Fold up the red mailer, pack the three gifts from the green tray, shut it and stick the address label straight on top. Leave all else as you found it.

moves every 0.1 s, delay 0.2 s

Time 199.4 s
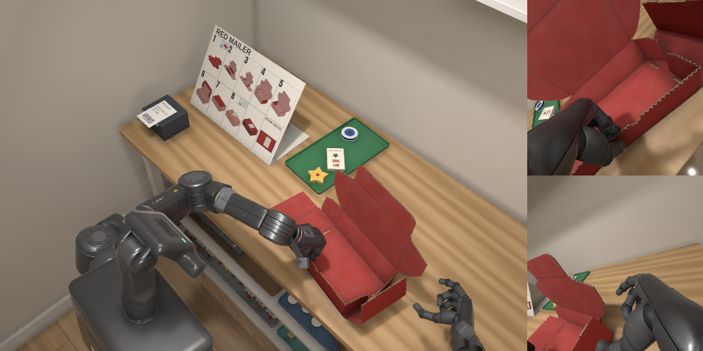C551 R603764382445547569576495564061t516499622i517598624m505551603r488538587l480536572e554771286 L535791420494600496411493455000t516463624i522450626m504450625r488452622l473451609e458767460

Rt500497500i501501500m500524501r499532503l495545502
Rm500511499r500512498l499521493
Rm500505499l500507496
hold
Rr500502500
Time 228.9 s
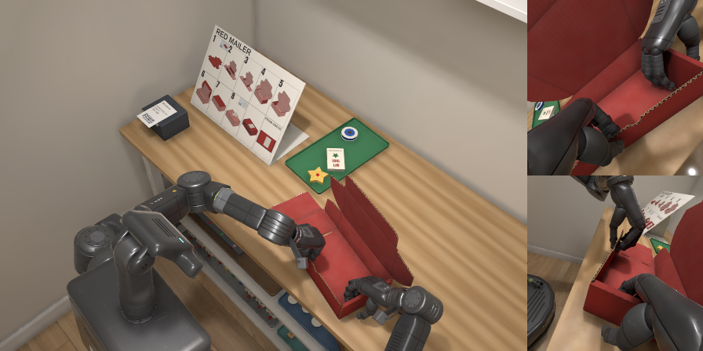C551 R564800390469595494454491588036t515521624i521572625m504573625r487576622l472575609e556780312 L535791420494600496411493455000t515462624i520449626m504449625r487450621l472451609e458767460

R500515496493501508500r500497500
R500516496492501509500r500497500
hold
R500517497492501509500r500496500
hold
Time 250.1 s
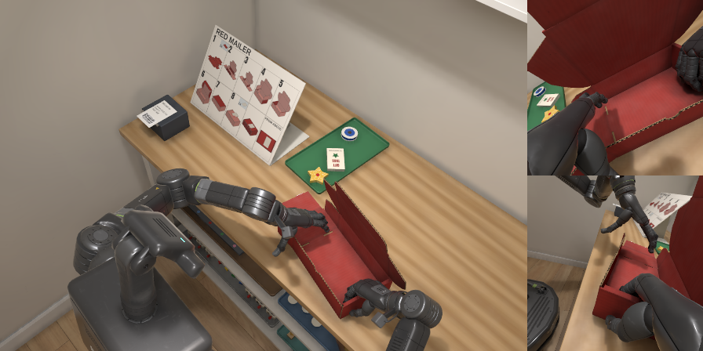C551 R562799388465593493455490589004t515538624i521557625m505558625r488558621l472576609e555781308 L530791435513596475415498448096t515535607i521371608m504370609r487370605l470376584e435775469

L492502525487494490500
L492502525487494490500
L492503524487494490500
L493503523488494490500
L493504523488494490500
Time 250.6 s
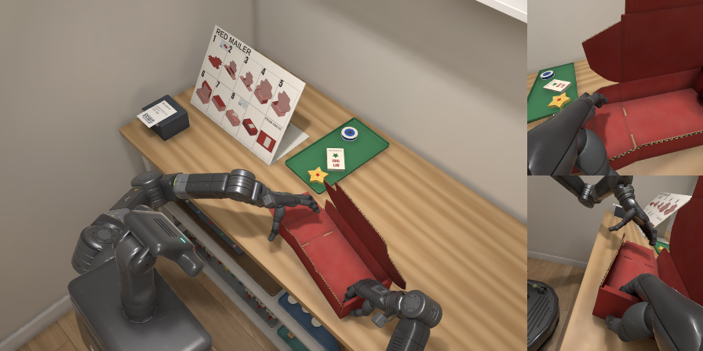C551 R562799388465593493455490589004t515538624i521557625m505558625r488558621l472576609e555781308 L527791448533584457420500440096t515535607i521371608m504370609r487370605l470376584e418781471

L496504521487495490500
L502505518487496490500
L506506514489496490500
L507505510491497491500
L509503508494499494500e502504497
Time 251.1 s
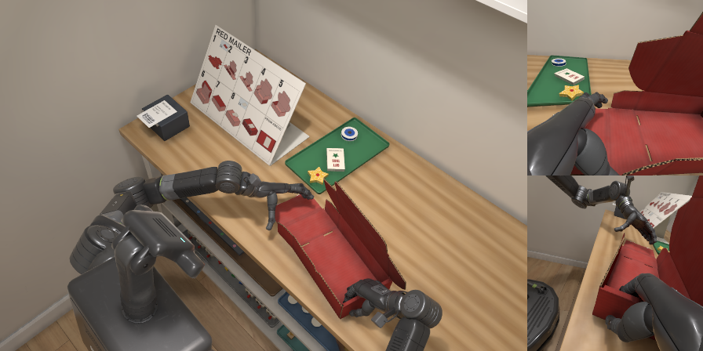C551 R562799388465593493456490589004t515538624i521557625m505558625r488558621l472576609e555781308 L526792458549567444426499433096t515535607i521371608m504370609r487370605l470376584e408786469

L514501506
L518500504500502500500
L520499504500504500500
L518499501500507500500
L514500496500511500500
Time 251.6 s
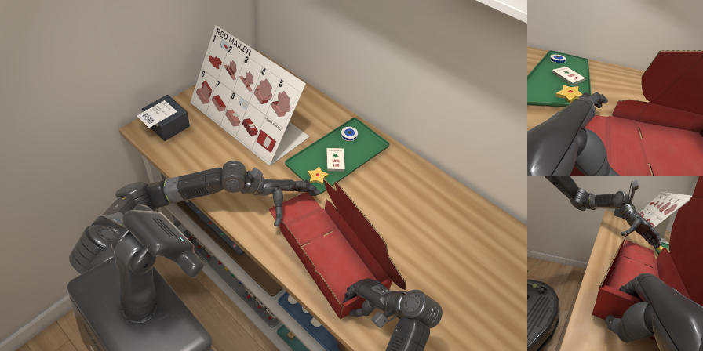C551 R562799388465593493456490589004t515538624i521557625m505558625r488558621l472576609e555780308 L533793462555557439426499433096t515535607i521371608m504370609r487370605l470376584e414787467

L510499490501513500500t501500501
L506499486500514500500
L503499487500510500500
hold
hold
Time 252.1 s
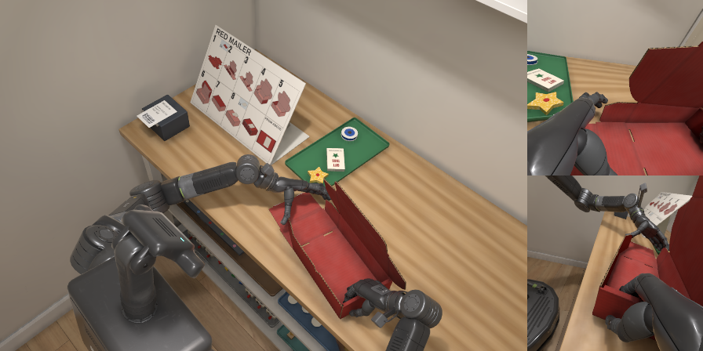C551 R562799388465593493455490589004t515538624i521557625m505558625r488558621l472576609e555780308 L538793459542557429414499449096t514536607i521371608m504370609r487370605l470376584e422786467

Rt503520492m500496499l501499500 Li500503502m500501501l500499499
L500500498501499500500i500509506m500507505r500506505l501504504
L500500499i500514510m500512509r500511509l502509509
Lt502499500i500513509m500513509r500512509l502509510
L499500499i500506505m500512508r500512508l501507507
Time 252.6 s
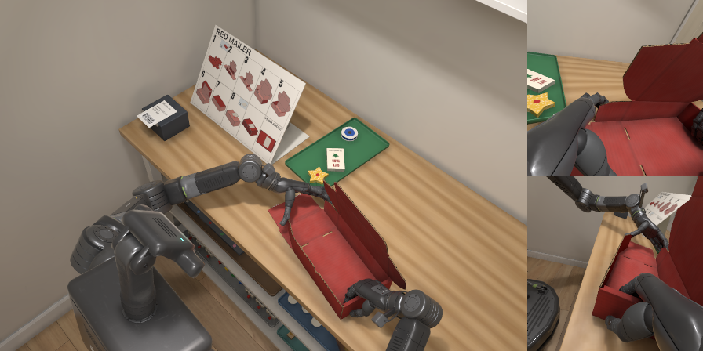C551 R562799388465593493455490589004t515538624i521556625m504557625r488558621l472575609e555780308 L538793457538557428412500453096t513536607i521378614m504376614r487375610l471380588e423786467

L499500497i500495496m500512507r500512508l501508507
L499501496t501500500m500511506r500511506l500511508
L499501495i500499499m500501500r500504503l500507506
L499501494t502495504i500509505l500503502
L500501493t502494505
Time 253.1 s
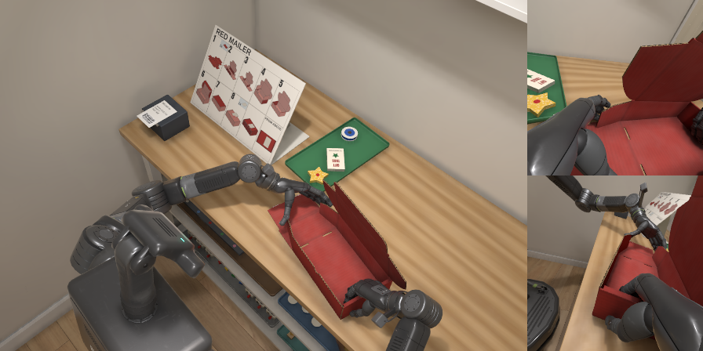C551 R562799388465593493455490589004t515537624i521556625m504557625r488558621l472575610e555780308 L538793457539557428412500453096t513536606i521379614m504391624r487392621l472394601e422786467

L501501493t502493505i500508504m500500499
L502501492t502494504i500504502m500501500
Rt504521491i499490496r500499500 L503501492i500504502
L503500493
L503500493i500504502
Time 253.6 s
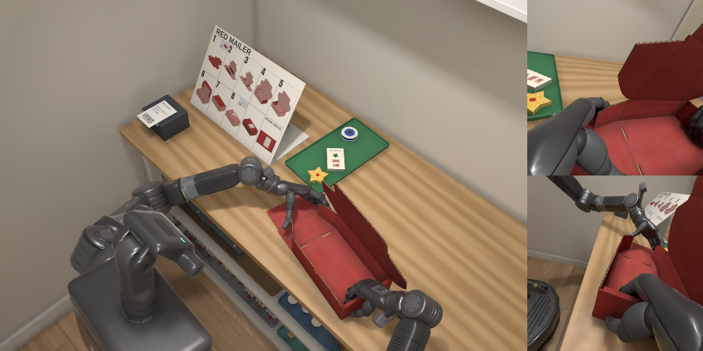C551 R562799388465593493455490589004t515537624i521556625m505557625r488558621l472575609e555780308 L538793454539557428412500453096t514530611i521388620m504389621r487390621l472393600e422787467

L503500491500499500500t500498501m500501500
L504500489t500498502i501505502
L505500487t499497502i501506502m500502501
L506500486
L507500484
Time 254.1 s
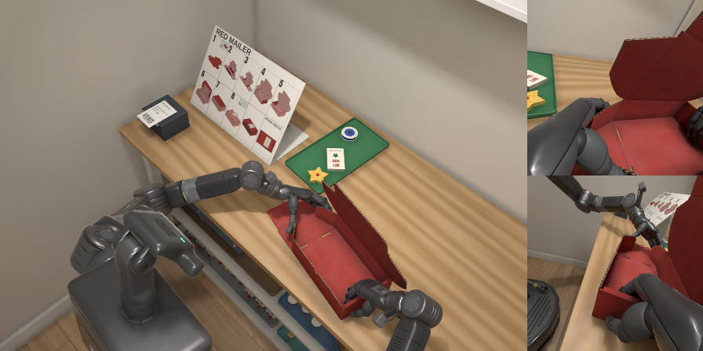C551 R562799388465593493455490589004t515537624i521556625m505557625r488558622l472575609e555780308 L540793451540557429413500451096t513528612i520388620m504390621r487390621l472393600e423787466

L507500482t501504498i502503501m500499500
L507500481t501507496i503501501m500497500
Rt502521492m500496498r500497499 L507500481t503504497i502500500
L507500481t503499500i503506503m500500501r500502501l500501501
L506500482l500502501
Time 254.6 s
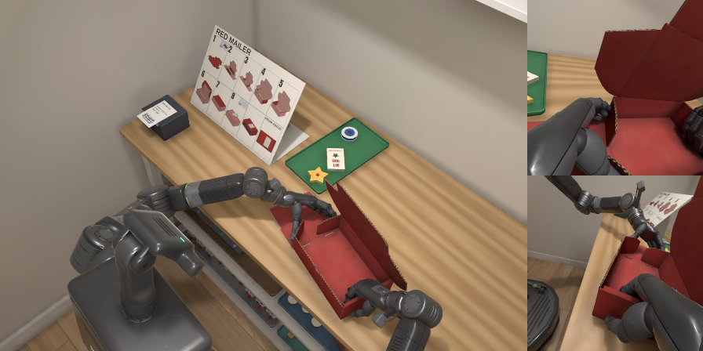C551 R562799388465593493456490589004t516537624i521556625m505557625r488558622l472575610e555780308 L543793445541558429414500450096t512531610i518383618m504389622r487390621l472393600e426788465

L505500484
L504500489m500501500
hold
L501499497
hold
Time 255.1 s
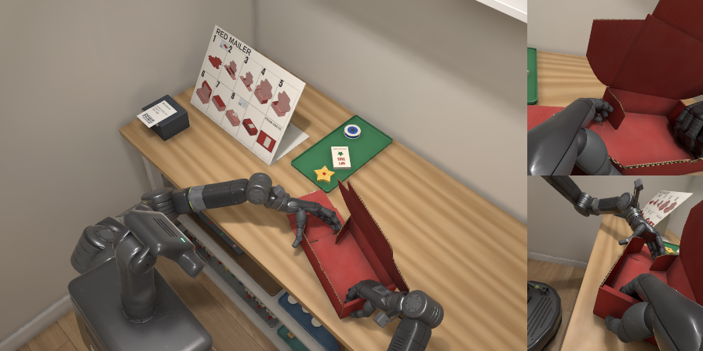C551 R562800387463593492456490589004t516537624i520556625m504556624r488555621l473575609e555780309 L545794440540557428413500451096t512531610i520389621m504390623r487392621l472395601e428789463

hold
L498499503e498496503
L495499509
R497504500 L491498515
R497503500 L488498517500499500500t501499501
R497503500499498502500t501521491i500488495m500498499r500499500 L486498518500497500500t500499502i500501501
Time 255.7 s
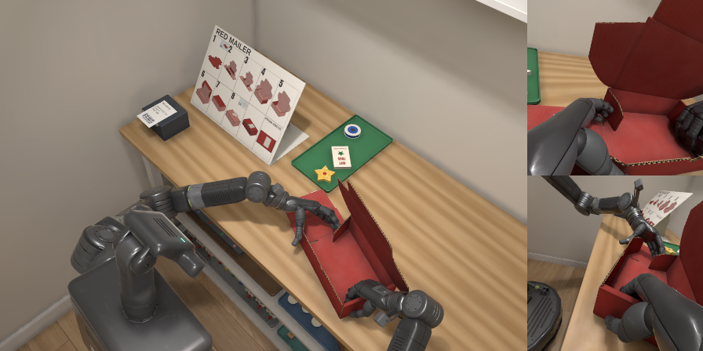C551 R562800388463592491456491589004t516537624i520556625m504556624r488555621l473575609e555780309 L543793443540557428413500451096t515529611i520391621m504390623r487392621l472395601e426788465

R497503500499497502500 L485499517500496500500t500498502m500501500
R499499500500500500500 L500499499500500500500t500496502i500503501m500502500r500501500l500500501
Lt500494503i500505502m500504501r500503500l500502502
Lt501495503i500505502m500504502r500504500
Lt501494503i500505502m500504502r500503500l500503502
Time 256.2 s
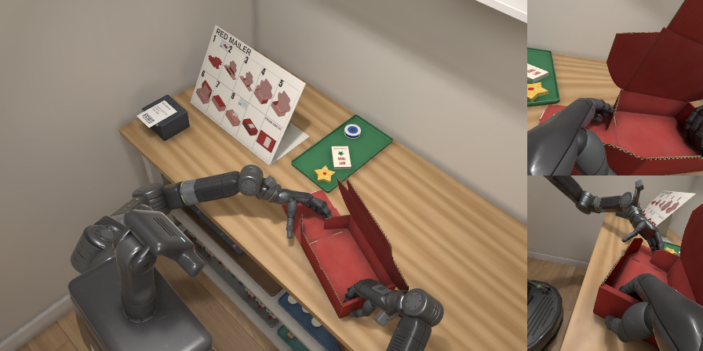C551 R562800388464593491455491589004t516538624i522557625m504557624r488555621l473575609e555780309 L541793446541557429413500450096t514524615i520393622m504392623r487394622l472395602e424788465

Lt501494503i500506502m500504502r500503500l500503501
Lt500490504i500510504m500509501r500505500l500504502
Lt500489504i500509503r500506500l500504502
Lt500490503i500508502m500506500r500505500l500503502
Rt500520492i499487495r500498499 Lt500493502
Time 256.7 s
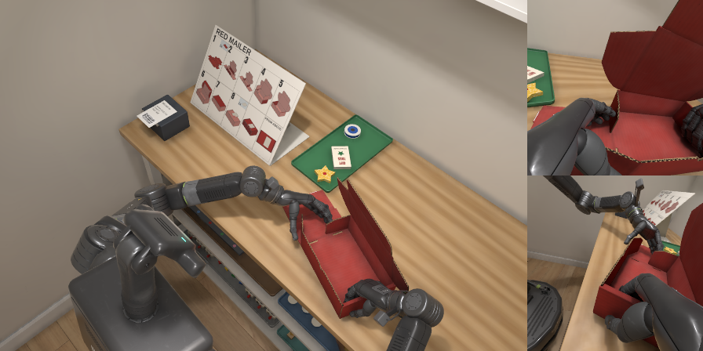C551 R562800388463593491455491589004t516538624i522557625m504557624r488555621l473575609e556780309 L541793446541557429413500450096t515514620i520401626m504400626r487400622l472400604e424788465

Lt500492502i500503500m500506500r500502500l500502501
Lt500481505i501511497m500514499r500507500l500506503
Lt500481505i501511497r500513500l500511503
Lt500482503m500509499r500512500l500511503
Lt501481500i500511497m500512499r500510500l500509501
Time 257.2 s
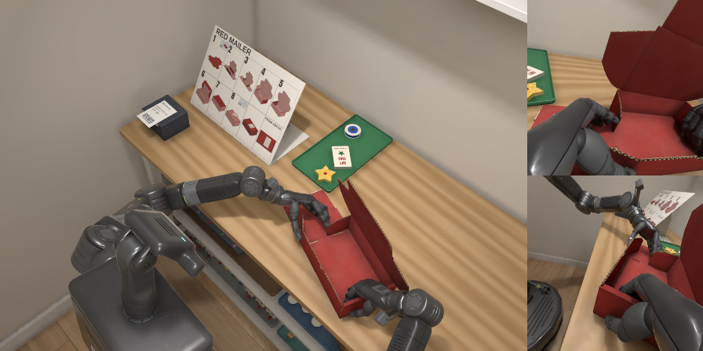C551 R562800388463593491455491589004t516538624i522557625m504556624r488555621l473575609e556780309 L541793446541557429413500450070t515500625i520418628m504413625r487407622l472406607e424788465

Lt501479497r500511500l500510500
Rt499520492i498485494 Lt502481497i500508498
Lt502483497i500505499m500505500r500507500l500507500
Lt501509498i500484501m500489501r500492500l500492500
Lt500512499i500483502r500490500l500490500
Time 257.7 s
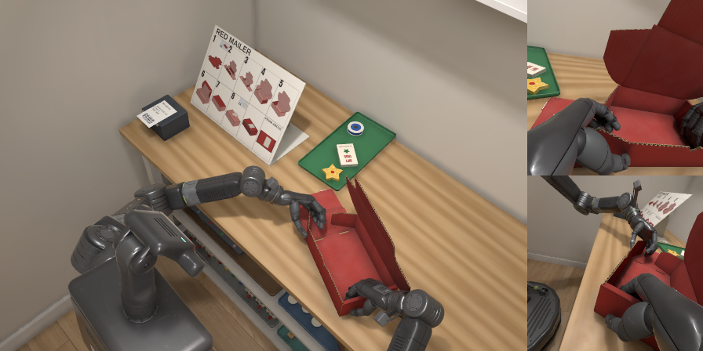C551 R562799388463593492456490589004t516539623i520559626m504557624r488555621l473575609e555780309 L540793446540557429413500450037t515482625i521432624m504427624r487425622l473423609e423788465

Lt501513498
Lt501508499
Lt501501500
Lt500497501
hold
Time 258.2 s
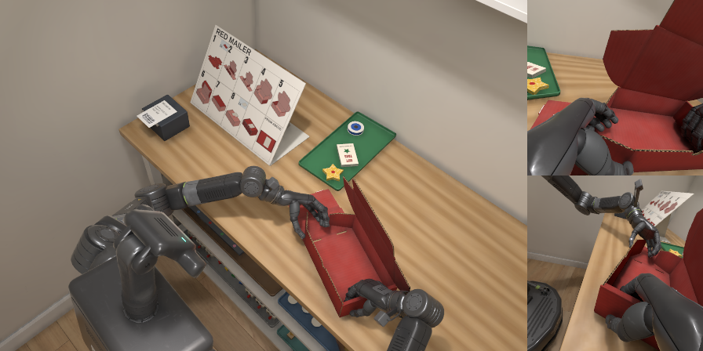C551 R562800388463592491455490589004t516539624i520558626m504557625r488555621l473575609e555780309 L541793446541557429413500450065t516496623i521416626m504416625r487415622l473413609e424788465

Lt499495501
hold
Lt500495500
L497499501t500495500
L493499505t500494500
L488498512
L483497521
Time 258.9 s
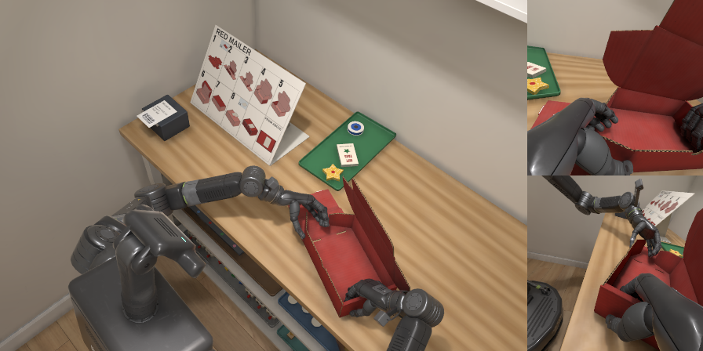C551 R562800388463592491455491589004t516539623i520558626m504557625r488555621l473575609e556780310 L540793447541557429413500450061t515492625i521416626m504416625r487415622l473413609e422788466

L480496528500498499500t500501500
R499499499500499500500 L478496530500496499500t500503500
R499499499500498500500 L476497527500496500500
R499499499500497500500 L473497521500497500500
R499499499500496500500 L471497512500498500500
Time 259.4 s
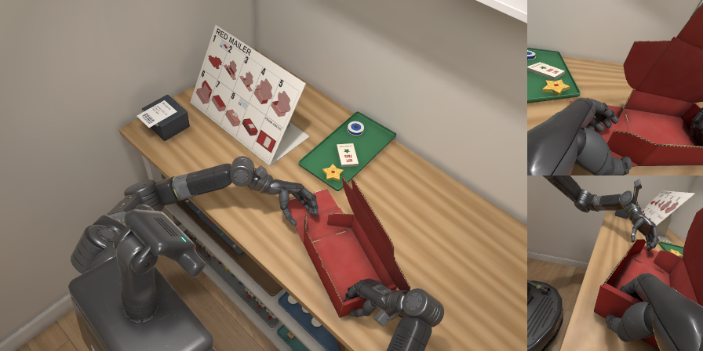C551 R562799388463592491454491588004t516539624i520558626m504557625r488555621l473575609e556780310 L531792459544557431415500447059t515490625i521416626m504416625r487415622l473413609e413786468

R499499499500496500500 L471499500
R500499500500496500500 L473499491
R500499499500496500500 L476499485
R500499499500496500500 L481499485e479495500
R499499499500497500500 L488500489
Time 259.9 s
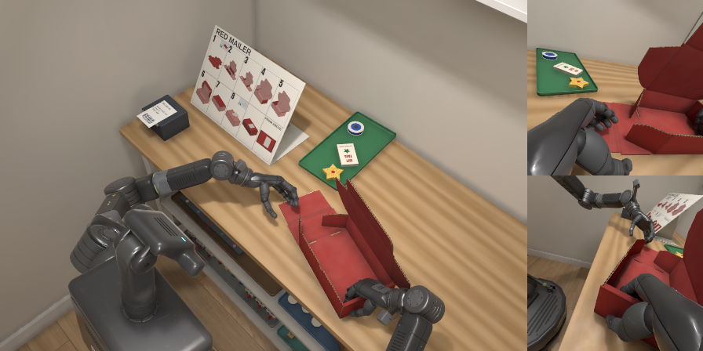C551 R562799388464592488449491585004t515539624i520558626m504557625r488555621l473575609e556780312 L519792462546557432417500445060t515491625i521416626m504416625r487415622l473413609e401785468

R499499500500498500500 L494500494
hold
hold
hold
hold
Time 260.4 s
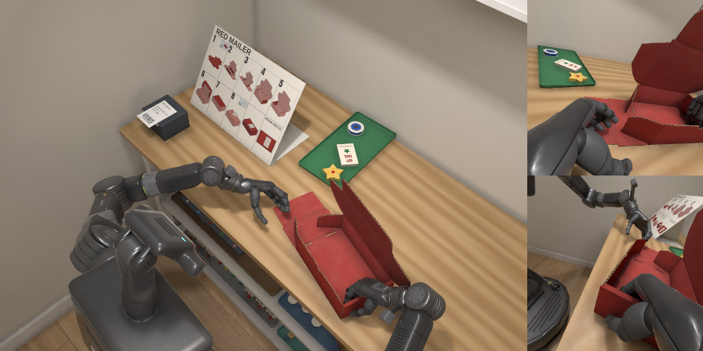C551 R562799388464592486445491583004t515539624i520558626m504557625r488555621l473575609e556779314 L513792458545557432417500445060t515491625i521416626m504416625r487415622l473413609e394783468

Rt499518492i500483493m500498499
R500499498 L500499499
hold
R500499498
hold
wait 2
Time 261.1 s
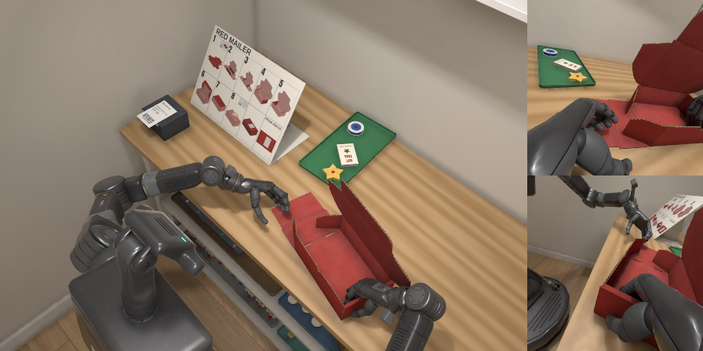C551 R562800387465593486445491583004t515538624i521557625m504557624r488555621l473575609e556779313 L513792458545557432417500445060t515491625i521416626m504416625r487415622l473413609e394783468

R499500499500500501500 L504499498500501500500t500496500i500504500m500505501r500505500l500505500
R499502499499500502500 L508500497
R499503499499500503500 L512501496500502500500t500496500i500505500m500505500r500505500
R498504498498500503500 L515502495500503500500t500496500i500505500m500505500r500505500l500504500
R498506498 L516502495500504500500t500496500i500505500m500504500r500504500l500504500
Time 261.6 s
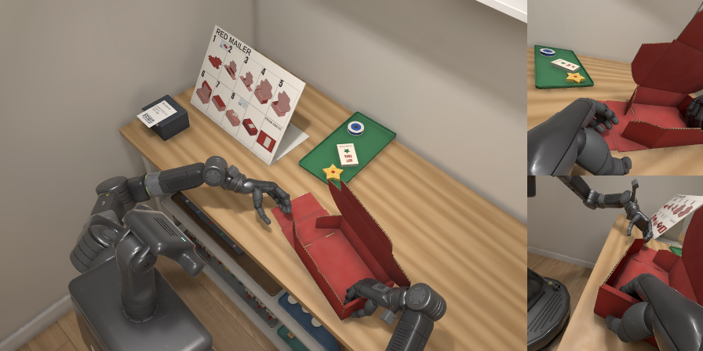C551 R562800387463592486445491583004t515538624i521557625m504557624r488555621l473575609e556779314 L515792457545557431416500446053t515488625i521419626m504420626r487419622l473418609e396784468

R498507498497500503500 L516502495500504500500t500496500
L516500496500504500500
Rt500520492m500499500 L517500496501503500500t500489498i500507499m500504499
L517500498t500498500i500502500m500501500
R498507498498500503500 L517500499500501500500i500499500
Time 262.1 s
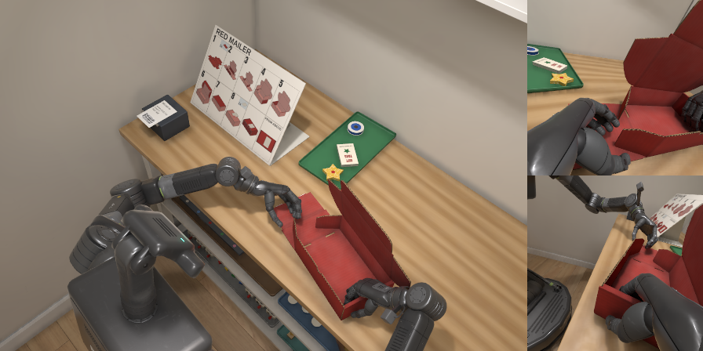C551 R562800387463592485445491583004t515538623i521557625m504557624r488555620l473575609e556779314 L524793455539557428412500452044t515483625i521424626m504424626r487424622l473422609e406786468

L517499500
L517499501t500502500m500499500
L516499499
L516499497t500501500
L515499494
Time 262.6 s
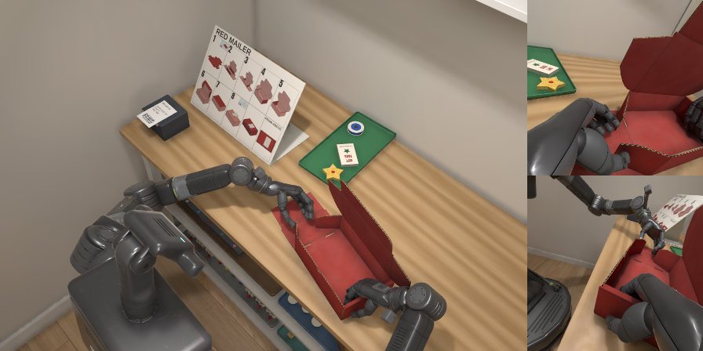C551 R562800387463592485445491583004t515538624i521557625m504557625r488554620l473575609e556779314 L533793454538557427412500453042t515482624i521425625m504425625r487424622l473422609e418787467

L514498492
L511498489
L510499486
L509499484
L508499484
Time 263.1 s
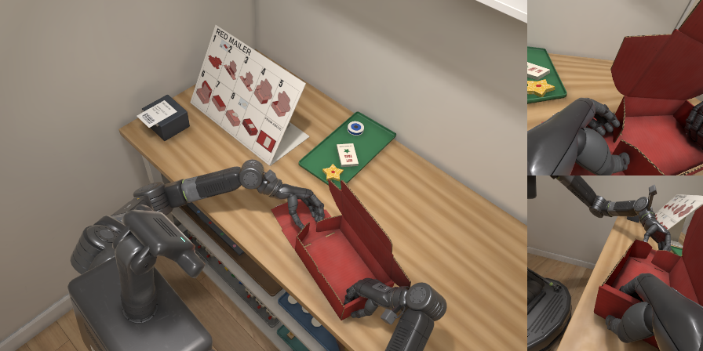C551 R562800387463592485445491583004t515538624i521557625m504557625r488554620l473575609e556779314 L540793450538557427412500453042t514482624i521425625m504425625r487424622l473422609e424787466

L508499484t501500500
R498507498 L507499483
L506499485i501500500
L505499489t502500500
L503499494
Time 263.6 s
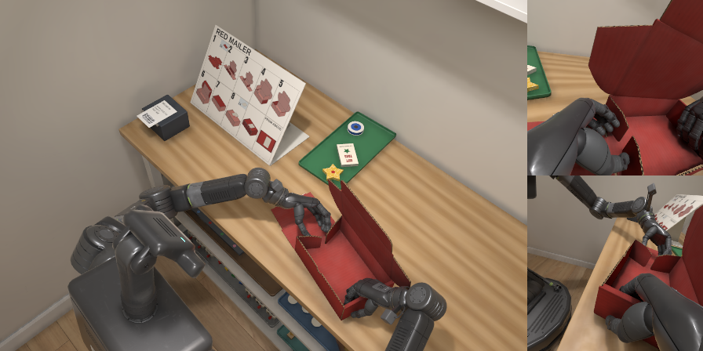C551 R562800387463592485445491583004t515538624i521557625m504557625r488554620l473575609e556779314 L544793443538557427412500453042t514482624i521425625m504425625r487424622l473422609e427788464

Lt502500500
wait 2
L500499498
Rt501520492m500499500r501500500 L501499497
L502499495
L503499495i499500500
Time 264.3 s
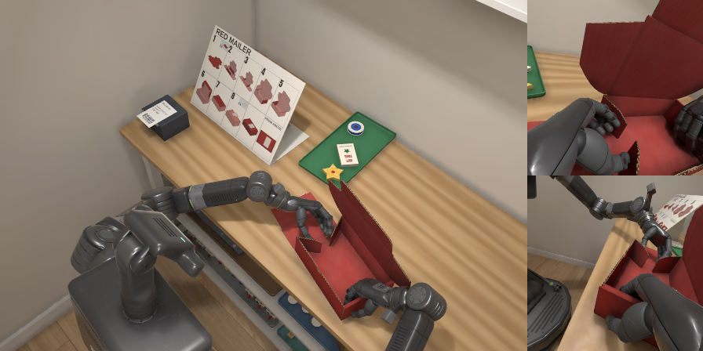C551 R562800387463592485445491583004t515538624i521557625m504557625r488554620l473575609e556779314 L545793440539557428412500453042t515481624i521425625m504425625r487424622l473422609e429789463

L503499494
L503499494
L502499494
L502499494
L503499494t500501500
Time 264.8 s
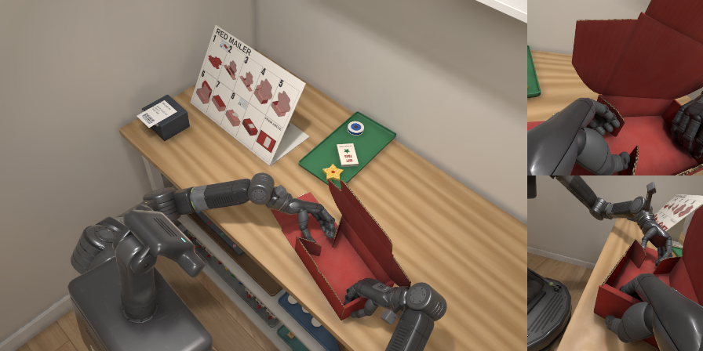C551 R562800387463592485445491583004t516538624i521557625m504557625r489555621l473575609e556779314 L546793438539557428412500453042t516481624i520425625m504425625r487424622l473422609e430789463

L503499494
L502499495i501499500
L502499496
L501499497e501497501
hold
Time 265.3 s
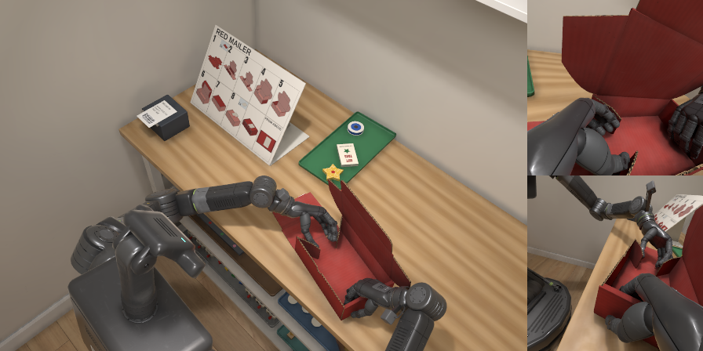C551 R562800387463592485445491583004t516538624i521557625m504557625r489555621l473575609e556779314 L547793435538557428412500453042t515482624i521425625m504425625r487424622l473422609e432790462

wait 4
Rt501520492i499483492r499500500
hold
hold
Li500500501
hold
Lt499501501
hold
hold
